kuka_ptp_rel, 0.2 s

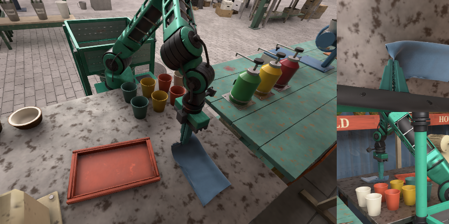R joints -44 35 -66 100 -52 47 -60, 830 -4 53, 4 0 -100, 100 -3 4, 3. Camera 1082 -288 558, -57 43 -70, 52 85 10

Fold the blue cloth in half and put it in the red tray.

PTP_REL {A1 -0.05, A2 -0.03, A3 -0.05, A4 0.04, A5 0.02, A6 0.00, A7 -0.02}
GRIP(0.2)
